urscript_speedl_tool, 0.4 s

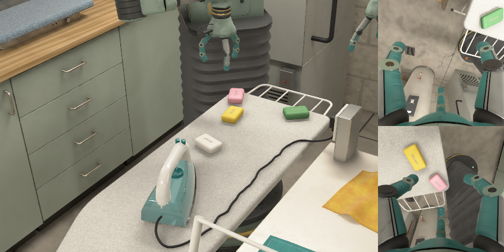R 78 752 1649, 0 100 0, -21 0 98, 99, tips 0 -58 147, 50 29 147, -50 29 147. L 548 678 1555, 0 100 0, -99 0 -17, 142, tips 0 82 147, 71 -41 147, -71 -41 147. Camera 1799, -2 52 85, 100 4 0

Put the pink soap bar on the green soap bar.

speedl(in_tool([-0.035, 0.016, 0.059, 0.00, 0.00, -0.73]), a=5) # right
rq_move(76) # right
set_thumb([0.000, 0.000, 0.000]) # right
set_index([0.000, 0.000, 0.000]) # right
set_middle([0.000, 0.000, 0.000]) # right
speedl(in_tool([0.000, 0.000, 0.000, 0.00, 0.00, 0.00]), a=5) # left
rq_move(0) # left
set_thumb([0.000, 0.000, 0.000]) # left
set_index([0.000, 0.000, 0.000]) # left
set_middle([0.000, 0.000, 0.000]) # left
